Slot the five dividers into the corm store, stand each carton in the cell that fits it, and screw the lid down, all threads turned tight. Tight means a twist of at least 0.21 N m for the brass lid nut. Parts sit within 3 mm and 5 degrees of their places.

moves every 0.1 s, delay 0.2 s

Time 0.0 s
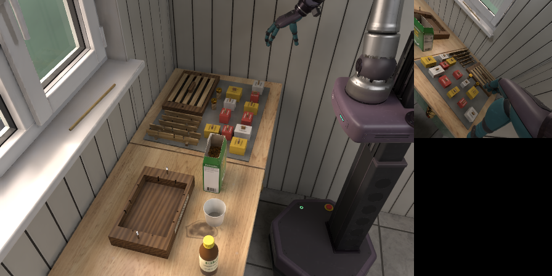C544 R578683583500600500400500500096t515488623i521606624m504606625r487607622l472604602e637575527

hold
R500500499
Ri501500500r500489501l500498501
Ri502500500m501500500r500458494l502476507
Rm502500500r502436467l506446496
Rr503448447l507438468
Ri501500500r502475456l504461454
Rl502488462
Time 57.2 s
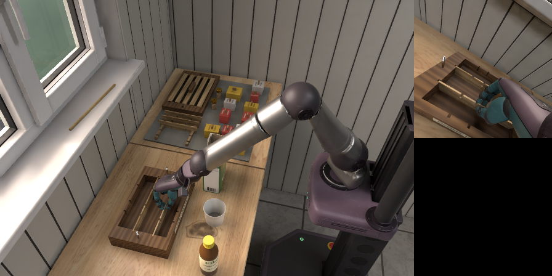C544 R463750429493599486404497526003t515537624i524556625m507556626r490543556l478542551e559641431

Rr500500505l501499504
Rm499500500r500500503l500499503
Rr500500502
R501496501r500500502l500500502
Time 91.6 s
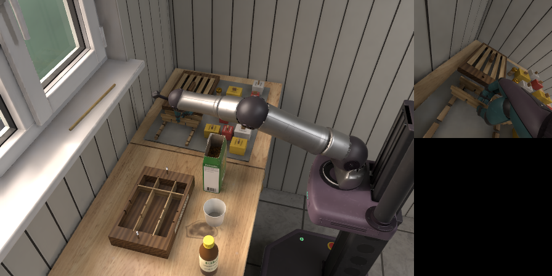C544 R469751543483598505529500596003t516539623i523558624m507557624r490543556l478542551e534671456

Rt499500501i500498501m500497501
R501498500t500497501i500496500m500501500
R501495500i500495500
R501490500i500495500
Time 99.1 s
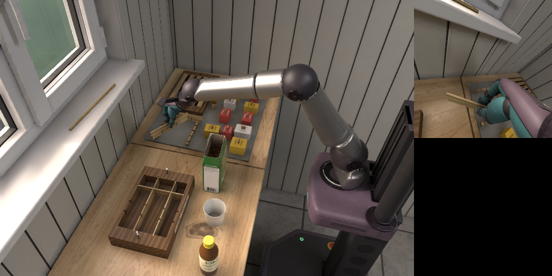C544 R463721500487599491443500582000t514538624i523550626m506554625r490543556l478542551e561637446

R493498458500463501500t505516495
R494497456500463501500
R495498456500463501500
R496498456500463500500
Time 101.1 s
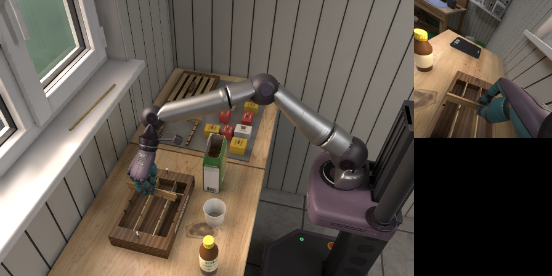C544 R453728429511599494453500412000t514538625i523550626m506554625r490543556l478542551e543662473

R502510501
hold
R501500501
hold
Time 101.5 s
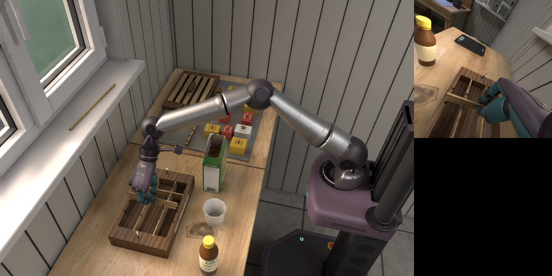C544 R453738427511599494457500410000t514538625i523550626m506554625r490543556l478542551e540666473

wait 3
Rt504517494
hold
hold
R501504502
R501509503499499501500
R501513504
R501514503
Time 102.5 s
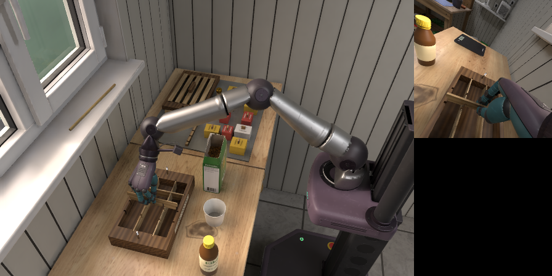C544 R453738427511599494457500410000t514538625i523550626m506554625r490543556l478542551e540667473

R502513501
R502512500
R502508500
hold
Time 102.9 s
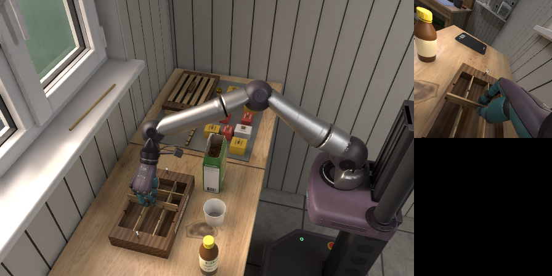C544 R453743428511599493458499409000t514538625i523550626m506554625r490543556l478542551e539669474

hold
R501499501
hold
hold
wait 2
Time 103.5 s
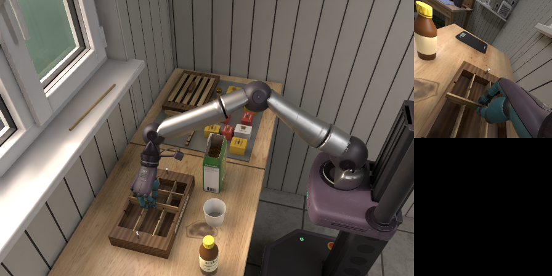C544 R453745428511599493458499409000t514538625i523550626m506554625r490543556l478542551e539670475

hold
R501500501
R501501501501501501500
R501502500
R501502499
R502502499
R503501500
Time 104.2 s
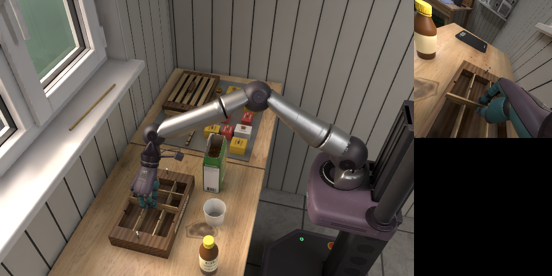C544 R453746428510599494457499410000t514538625i523550626m506554625r490543556l478542551e539669475

R503501503
R503500504
R501500503
R500500501
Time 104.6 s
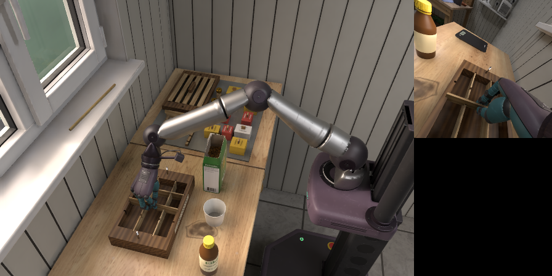C544 R453746427510599494457499410000t514538625i523550626m506554625r490543556l478542551e539669475

R500500500
hold
R501500500
hold
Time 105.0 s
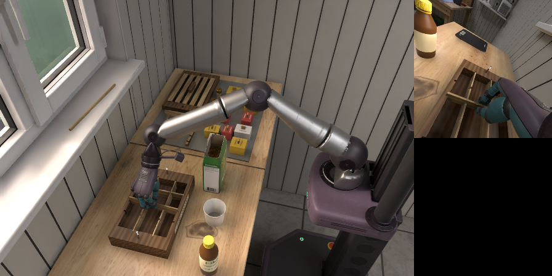C544 R453747428510599494457499410000t514538625i524550626m506554625r490543556l478542551e539670475

hold
hold
hold
R501499500500499500500
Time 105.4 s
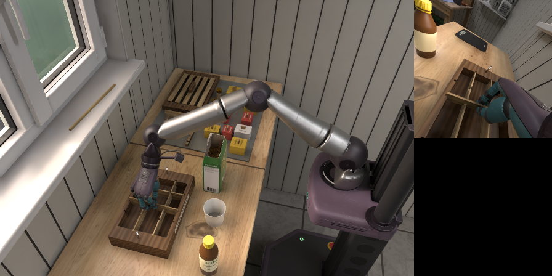C544 R453747428510599494457499410000t514538625i524550626m506554625r490543556l478542551e539670475

R500499499
hold
R500499498500499500500t504517493m500496498
R501500498
R502500497
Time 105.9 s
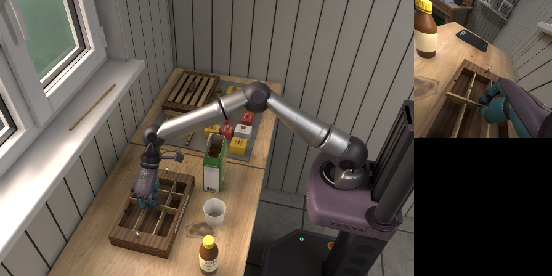C544 R453747427510599495458499409000t514538625i524550626m506554625r490543556l478542551e539670474

R503500498
R502500500
R501500501499500500500
R500500502
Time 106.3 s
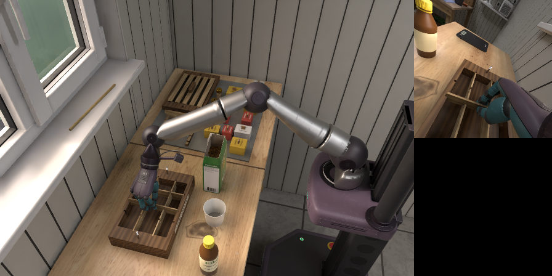C544 R453747427510599495458500409000t514538624i523550626m506554625r490543556l478542551e538670474

R501500502
R501500502
hold
R502499501
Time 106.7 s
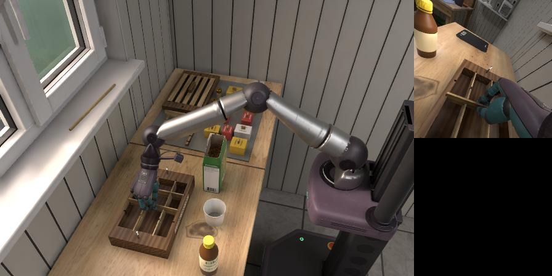C544 R452748427510599494458499409000t514538624i524550626m506554625r490543556l478542551e538671474

hold
R502499500
hold
hold
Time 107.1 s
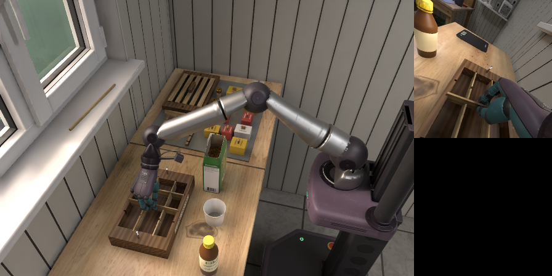C544 R453748427510599494458499409000t514538624i524551626m506554625r490543556l478542551e538671475

hold
R501501501
R501503501499500500500
R501505501498500500500
R502506501497501499500
R502506501497501499500
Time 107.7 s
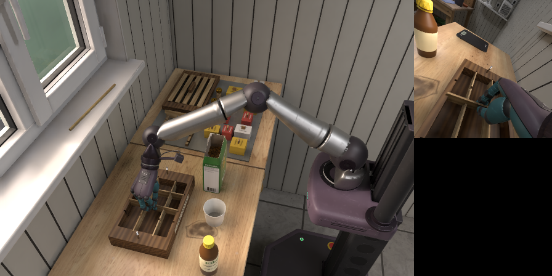C544 R453748427510599494458499409000t514538624i524551626m506554625r490543556l478542551e538671475

R502507501497501499500
R501505501
R501503501498500500500
R501501501
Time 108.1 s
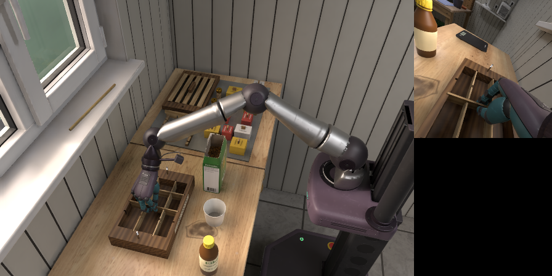C544 R453751427511599491458496410000t514538624i524551626m506554625r490543556l478542551e538673476

hold
hold
Rt503510497i499497499m500497499
Rt500502500i500499500m500499500
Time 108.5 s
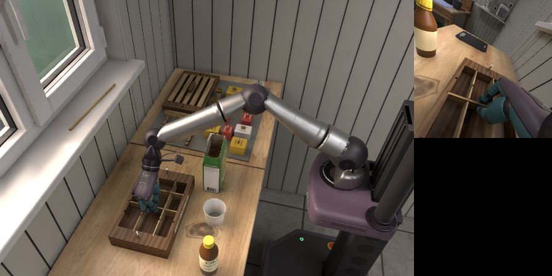C544 R453751428511599489457495410000t515539624i524551626m506554625r490543556l478542551e538674477

Rt500498500i500502500m500502500
Rt500496500i501506502m500504500
Rt500493500i499509500m500508500r500499501l500499501
Rt500493500i500515501r500499502l501498504
Rt500497500i499507499m500503500r500498506l500499503
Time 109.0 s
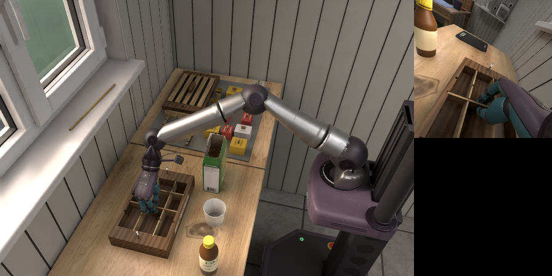C544 R453752428511599489458495410004t514536624i524553626m506556625r490543556l478542551e538674477

Rt501500500i500502499r500499504l501498506
Rr500497504l500499503
Rr500498504l500500503
R501498501l500500502
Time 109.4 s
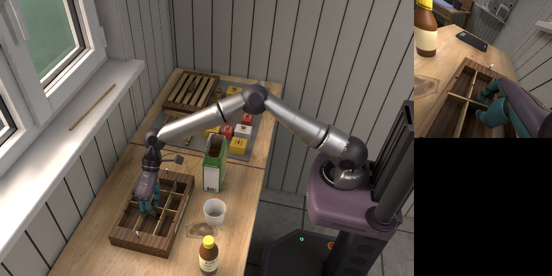C544 R453752428511599489458495410017t514531624i523564626m506562625r490541561l478540555e538674477

R501495501l501499502
R501490501r500501501l501499502
R501482500r500501501
R502472504r500501501
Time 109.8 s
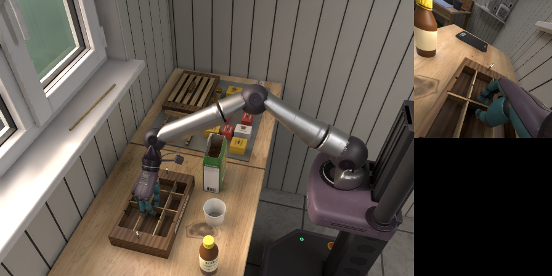C544 R453751428511599489458495410015t515531624i523562626m506562625r490539564l478539558e538674477

R504459513
R507447528500501500500
R509441544500504500500
R510443555500510499500
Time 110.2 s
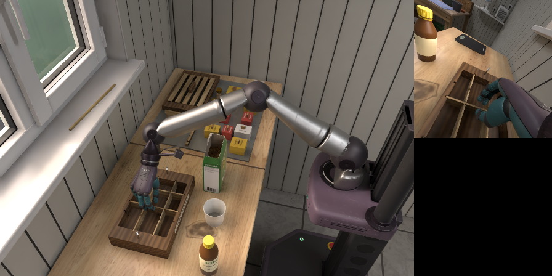C544 R453745428511599489458495410015t515531624i523562626m506562625r490540565l479539559e539670477

R510455562500519499500
R510468562499528498500
R510482559499533498500
R510490553499536498500
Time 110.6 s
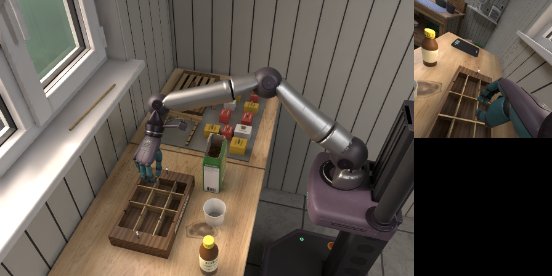C544 R455727442511599488452495413015t515531624i523562626m506562625r490540566l479539560e548660483

R509495549499536498500
R509498547499536498500
R509500546499536499500
R509501546499536499500
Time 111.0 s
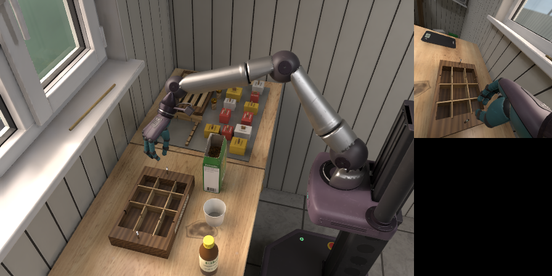C544 R459720463507598483419496441015t515531624i523562626m506562625r490540566l479539560e561650487

R509500546499536499500
R509499547498536499500
R509498547498536500500
R509498547498537500500
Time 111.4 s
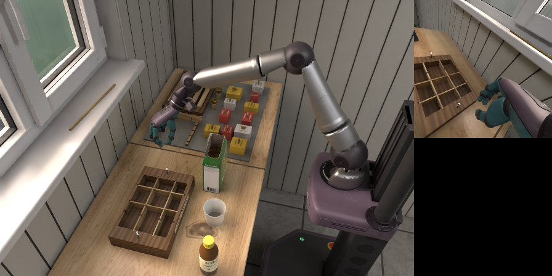C544 R461721478501598480402497479015t515531624i523562626m506562625r490540566l479539560e569642486

R509499546498537500500
R508499545499536500500
R508499544499536500500
R508498544499536500500
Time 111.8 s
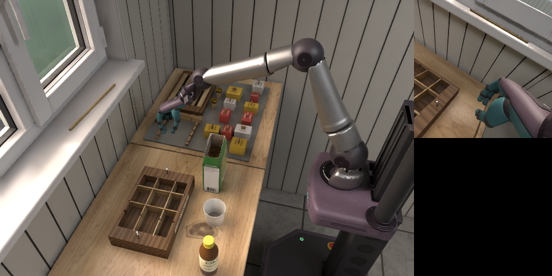C544 R464720494492597478402497522015t515531624i523562626m506562625r490540566l479539560e573636480

R508498545498536500500
R508498546499536501500
R508499546499536501500
R508500546499537501500
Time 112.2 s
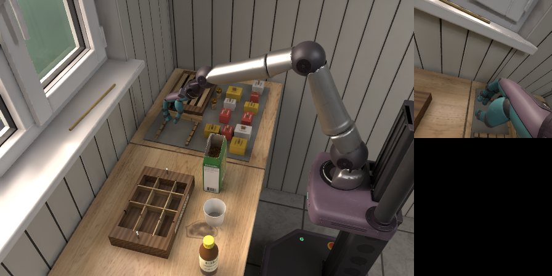C544 R466720509484597481420498560015t515531624i523562626m506562625r490540566l479539560e571634470

R508500545499537501500
R508500545499537501500
R508500545499536501500
R508501545500536501500
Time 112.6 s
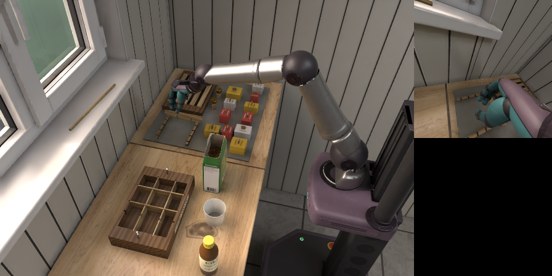C544 R468720523476596487447499585015t515531624i523562626m506562625r490540566l479539560e563637461

R508502544500536501500
R508508542500536501500
R506522541500535502500
R504539535500530502500
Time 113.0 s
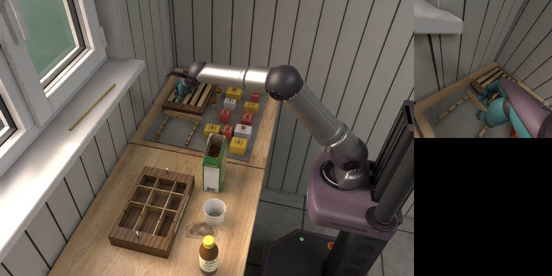C544 R471721541471596498491500600015t515531624i523562626m506562625r490540566l479539560e552646456

R502555523500520501500
R501558511500511501500
R502549503
R502533501
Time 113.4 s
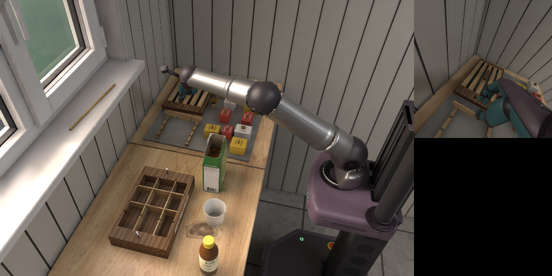C544 R472731553470595508527500596015t515531624i523562626m506562625r490540566l479539560e540660458

R502517500
hold
hold
R501500500
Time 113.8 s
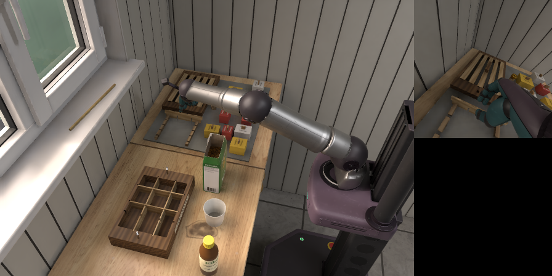C544 R472744554470595509531500595015t515531624i523562626m506562625r490540566l479539560e536667458

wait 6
R503503501500499500500
R504508502
R505515502
R503518501
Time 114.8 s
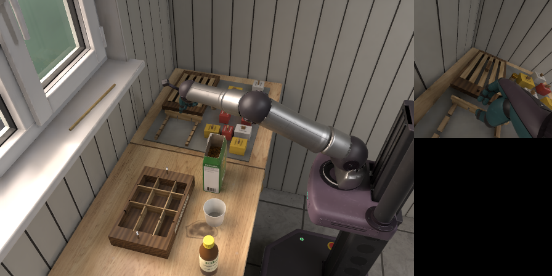C544 R472746554470595509530500595015t515531624i523562626m506562625r490540566l479539560e536668458

R503518501
R502515501
R502509501
hold
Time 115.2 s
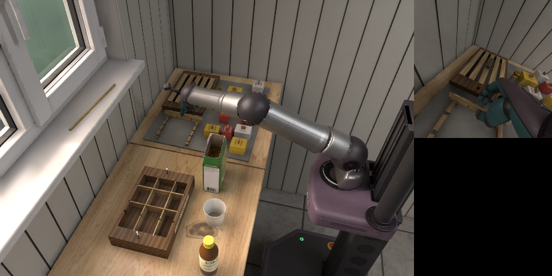C544 R473751555470595509530500596015t515531624i523562626m506562625r490540566l479539560e535670459

hold
Rt500505500i500494500m500495500
hold
Rt500505500i500494500m500495500
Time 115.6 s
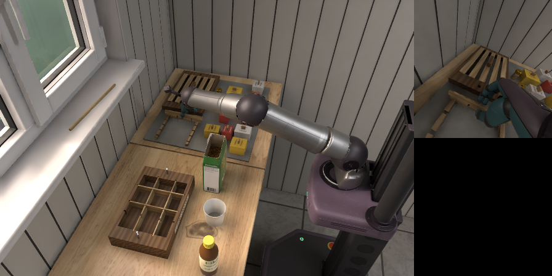C544 R473754555470595509530500596015t515531624i523562626m506562625r490540566l479539560e534671459

Rt500505500i500493500m500495500
Ri500494500m500495500
Rt500499500i500495499m500495500
Rt500504498m500499499
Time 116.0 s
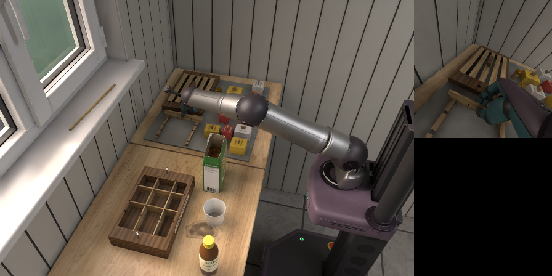C544 R473754555470595509530500596004t515536625i524555626m506556625r490540566l479539560e534671459

R501498500t501510497i499495498m500498498r500500498l500500498
R501496500t502517494i498494497m500497497r500500497
R502492500i498493497m500496498l501500497
R502487501t501515495i498492497m499495498r500500497l501501497
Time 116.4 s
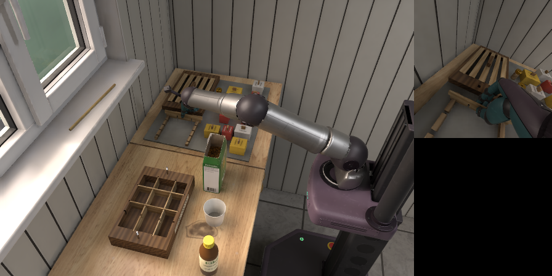C544 R473754555470595509530500596001t515537624i524552626m506553625r490540565l479539559e534671459

R502481501i498491497r500500497
R501477501l500500498
R502478500r500500497l500500498
R502482499
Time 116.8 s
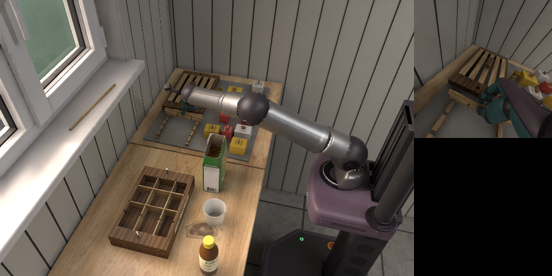C544 R473751555470595509530500595000t515539624i524553626m506553625r490540562l479540556e535669459

R502489499r500501497l500501498
hold
hold
Rm500494497r499501499l500501498
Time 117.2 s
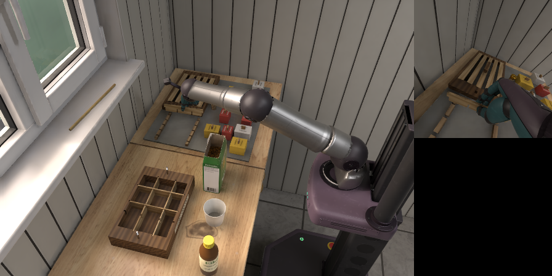C544 R474744555470595509530500596000t515538624i524552626m506553625r490540558l479540553e537666458

hold
hold
R500492495t502515495r500502499
R499483488
R497468476
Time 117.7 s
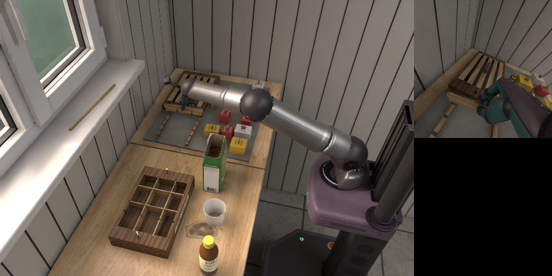C544 R474744555470595509530500596000t515538624i524552626m506553625r490541557l478541551e537666458

R495457465
R493450452
R492451441501500499500
R491461430
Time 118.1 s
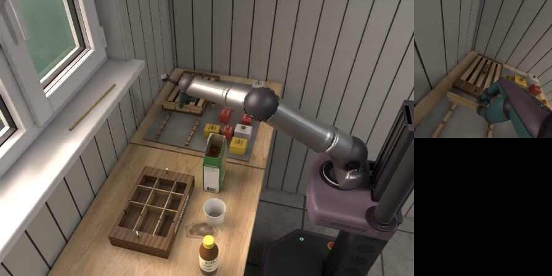C544 R472733547470595509530500596000t515538624i524552626m506553625r490543556l478541551e539661453

R489472422
R488485417501501499500
R488493416
R489499417501501499500
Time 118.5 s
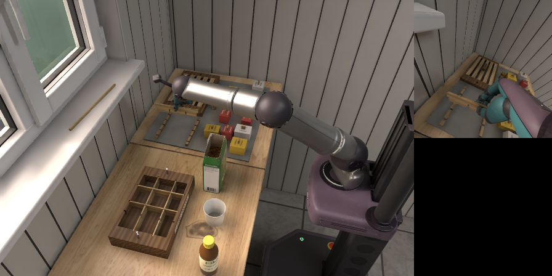C544 R468721523470595510530499596000t515538624i524552626m506553625r490543556l478541551e545654438

R490501418
R490501419501501499500
R489500419
R488500418501501499500
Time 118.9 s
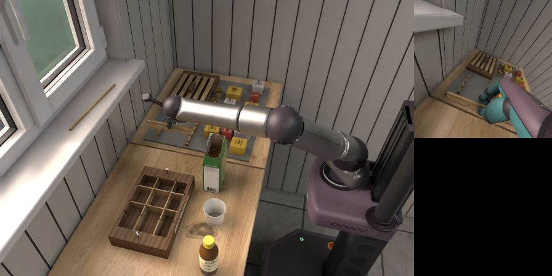C544 R464720499471595511531498595000t515538624i524552626m506553625r490543556l478541551e549654422

R488499417
R488498417501501499500
R488498417
R487499418501501499500
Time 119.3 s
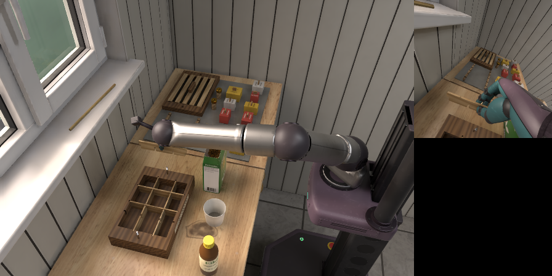C544 R459720468472595513532496595000t515538624i524552626m506553625r490543556l478541551e551658411

R487501418t503515495
R487505419501501499500
R487512423
R490527439
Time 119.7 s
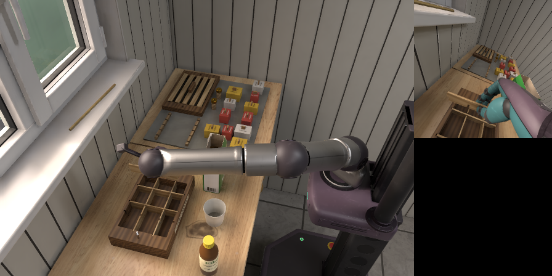C544 R454720440473595515533494594000t515538624i524552626m506553625r490543556l478541551e550665404

R494541459
R498543479
R500536491
R501521498
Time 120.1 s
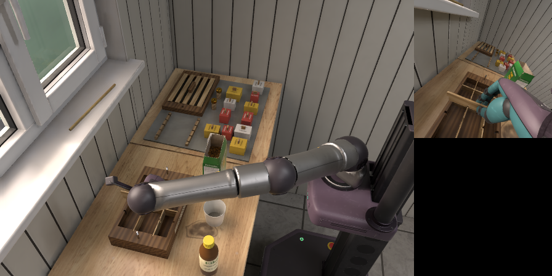C544 R451730420474595516533493594000t515538624i524552626m506553625r490543556l478541551e545679401

hold
hold
hold
hold
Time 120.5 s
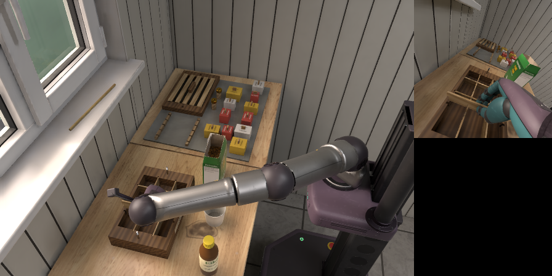C544 R450737419474595516533493594000t515538624i524552626m506553625r490543556l478541551e544683400

hold
hold
hold
R502498501
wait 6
R501504499501501499500
R501509498
R500514497
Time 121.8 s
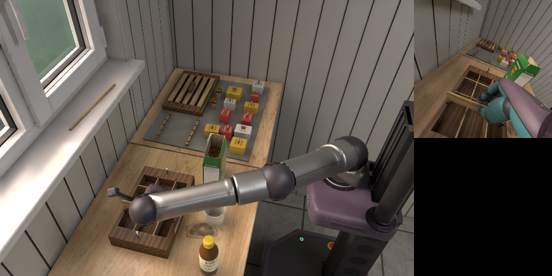C544 R450737419474595516533494594000t515538624i524552626m506553625r490543556l478541551e544683400

R501515498
R501514499
R502512501
R502509501
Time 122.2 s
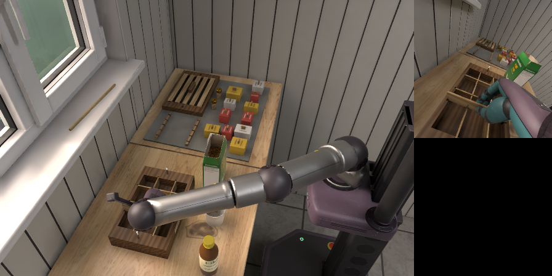C544 R450741418475595517534492594000t515538624i524552626m506553625r490543556l478541551e542686401

hold
hold
hold
hold
